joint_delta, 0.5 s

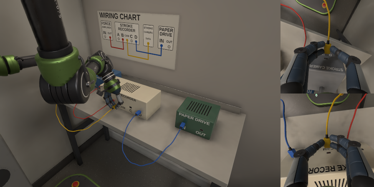R joints -36 -3 89 -32 -106 -57, 382 -71 67, 4 5 -100, 0 100 5, 12, tips 0 -15 144, 12 14 146, -12 14 146. L joints -4 -20 104 -36 -95 -70, 315 265 66, 5 -4 -100, -27 96 -5, 12, tips 0 15 144, 12 -14 146, -12 -14 146. Torso joints 749. Base. Camera -108 -594 561, 69 51 -52, 58 -81 -2

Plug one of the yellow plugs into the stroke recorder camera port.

R511520459501524477489t500520491i500481491m500481491 L501522464497507486488t500480491i500520490m500520491 B500500500
